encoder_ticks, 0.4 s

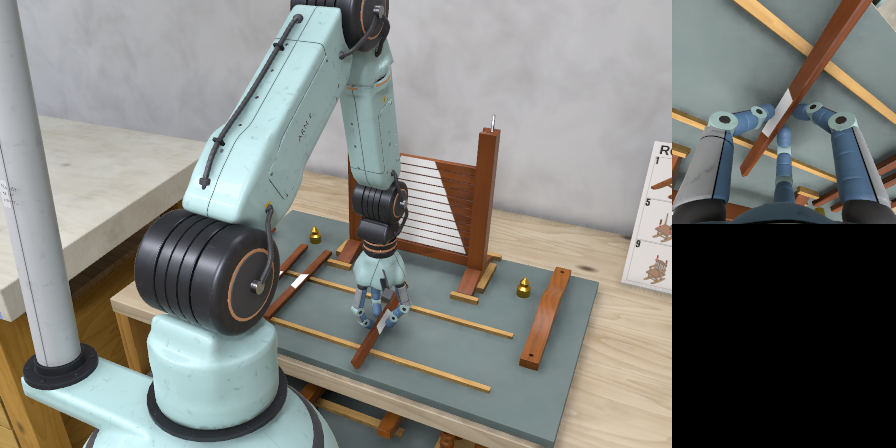R joints 3 42 119 1 13 -96, 400 -25 42, -1 0 -100, -3 100 0, 25, tips 0 -21 147, 18 10 146, -18 10 146. Torso joints 302. Base. Camera -459 -393 787, 77 40 -50, 45 -89 -3
2085,2528,3402,2060,2200,953,25,0,-21,147,18,10,146,-18,10,146,302,0,0,2048

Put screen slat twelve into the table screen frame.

2094,2532,3399,2065,2198,940,26,0,-20,147,18,10,146,-18,11,146,302,0,0,2048
